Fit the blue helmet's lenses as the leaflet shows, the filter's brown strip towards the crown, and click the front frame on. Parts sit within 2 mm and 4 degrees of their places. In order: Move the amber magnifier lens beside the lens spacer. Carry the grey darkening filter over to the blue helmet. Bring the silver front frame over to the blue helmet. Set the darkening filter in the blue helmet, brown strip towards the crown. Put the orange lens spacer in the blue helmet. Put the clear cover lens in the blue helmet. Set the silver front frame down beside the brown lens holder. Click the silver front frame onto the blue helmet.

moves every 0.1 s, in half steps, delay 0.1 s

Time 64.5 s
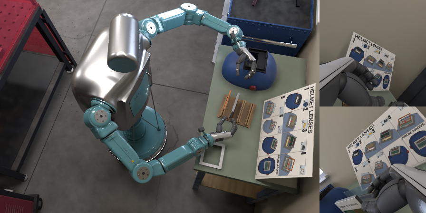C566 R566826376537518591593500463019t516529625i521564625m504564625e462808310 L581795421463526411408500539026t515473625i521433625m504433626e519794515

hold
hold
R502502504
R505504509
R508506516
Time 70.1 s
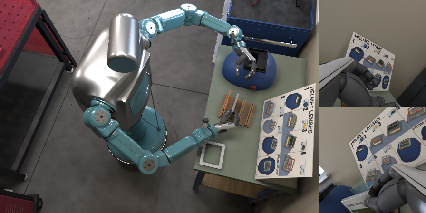C566 R572827387537517591593500462003t515538624i520556625m503557625e467813321 L581795421463526411408500539026t515473625i521433625m504433626e518795515

Ri499483493
hold
hold
Rt502527488i497485493
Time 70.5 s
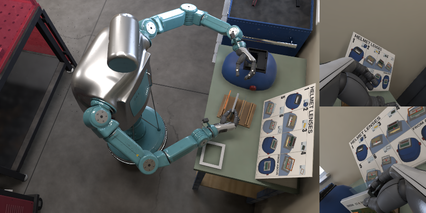C566 R572827387537517591593500462003t516538624i524555625m503556625e467813321 L581795421463526411408500539026t515473625i521433625m504433626e518795515

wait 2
Rt503531485i497481491m501489495
Rt504536480i497477488m502487493
Rt504537479
Rt504538479i495478489m501487493
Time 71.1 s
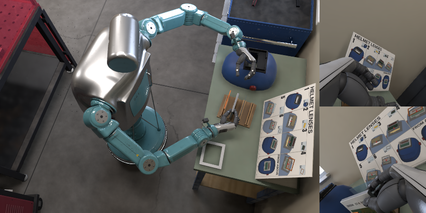C566 R572827387537517591593500462003t516538624i524555625m503556625e467813321 L581795421463526411408500539026t515473625i521433625m504433626e518795515

Ri496477488m500486493
hold
hold
hold
R497498500
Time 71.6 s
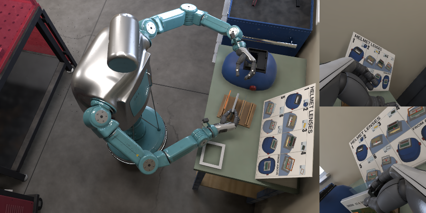C566 R572827387537517591593500462003t515538624i523555625m504556625e467813321 L581795421463526411408500539026t515473625i521433625m504433626e518795515

R498496499
R500494500
R500496500
R500498500
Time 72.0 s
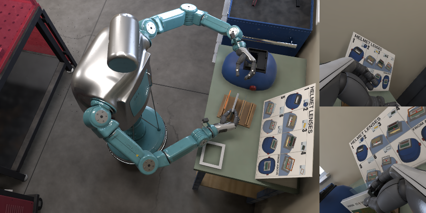C566 R572827387537518591593500462003t515538624i523555625m504556625e467813321 L581795421463526411408500539026t515473625i521433625m504433626e518795515

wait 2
R501498498
hold
R500496500
R500494500
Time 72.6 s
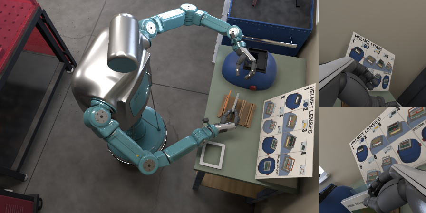C566 R572826387537517591593500462003t515538624i523555625m504556625e467812320 L581795421463526411408500539026t515473625i521433625m504433626e518795515

R502494501t505537479i496476487
R503494500
hold
R500498500
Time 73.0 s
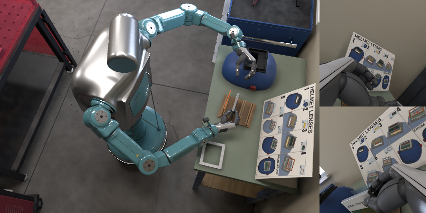C566 R572825387537517591593500462003t515538624i522555625m504556625e468812320 L581795421463526411408500539026t515473625i521433625m504433626e518795515

R500498500
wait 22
Ri497475487
hold
hold
hold
hold
hold
hold
hold
hold
hold
hold
R500496500
R500492500 L501498498499500502500
R498486499 L501498496496500502500
